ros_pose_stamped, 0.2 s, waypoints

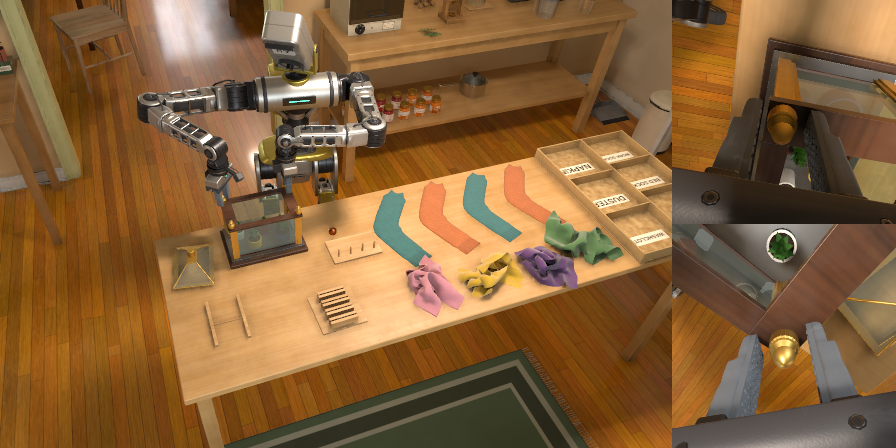R 368 -302 181, 0 0 -100, 86 -50 0, 33. L 336 -80 180, -1 0 -100, 99 12 -1, 33. Base. Camera 1832 -247 1449, -70 16 -69, 20 98 3
right_pose: {position: {x: 0.3679, y: -0.3021, z: 0.1808}, orientation: {x: -0.867, y: -0.498, z: -0.002, w: 0.000}}
right_gripper: {position: 0.0333}
left_pose: {position: {x: 0.3356, y: -0.0803, z: 0.1803}, orientation: {x: -0.664, y: -0.748, z: 0.003, w: 0.002}}
left_gripper: {position: 0.0328}
base: {forward: 0.0000, left: 0.0000, turn_left: 0.000}

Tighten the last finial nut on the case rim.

right_pose: {position: {x: 0.3679, y: -0.3021, z: 0.1967}, orientation: {x: -0.866, y: -0.500, z: -0.002, w: 0.000}}
left_pose: {position: {x: 0.3357, y: -0.0803, z: 0.1953}, orientation: {x: -0.664, y: -0.748, z: 0.003, w: 0.002}}
